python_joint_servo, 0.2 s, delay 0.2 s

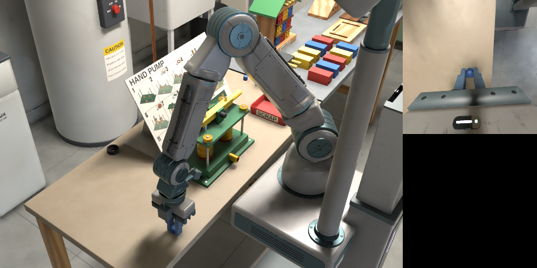R joints -39 32 23 126 -28 26 172, 268 341 14, 0 0 -100, -100 -5 0, 17. Torso joints 504. Base. Camera -292 920 965, 49 -62 -61, -78 -63 0
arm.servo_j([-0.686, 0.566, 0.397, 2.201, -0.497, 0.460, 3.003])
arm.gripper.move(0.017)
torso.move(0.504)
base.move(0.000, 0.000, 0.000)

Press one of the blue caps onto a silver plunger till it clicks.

arm.servo_j([-0.676, 0.503, 0.408, 2.198, -0.410, 0.512, 2.924])
arm.gripper.move(0.000)
